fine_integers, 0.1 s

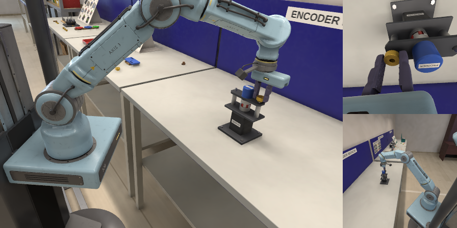R 671 91 171, 0 0 -100, -70 72 0, 24. Base. Camera 424 -626 497, -4 86 -50, 100 6 3
67100,9080,17140,11814,-29103,-21,2450,0,0,0

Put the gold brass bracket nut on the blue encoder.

67724,9315,17040,4452,-31067,110,0,3,-3,0
